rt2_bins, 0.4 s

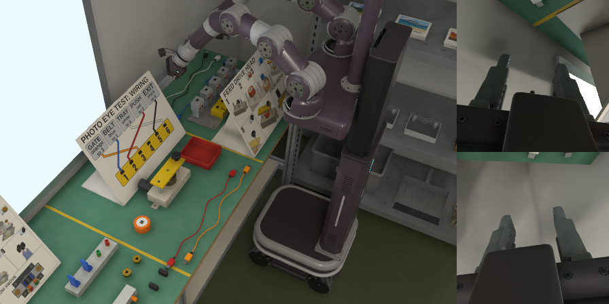R 604 -253 147, 23 -56 -80, 94 34 4, 50. L 662 159 155, 52 36 -77, -58 81 -2, 56. Base. Camera -299 1451 1456, 31 -61 -73, -89 -46 1

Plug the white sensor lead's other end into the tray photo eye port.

0 146 129 78 132 136 121 120 149 128 78 130 136 122 104 128 128 128
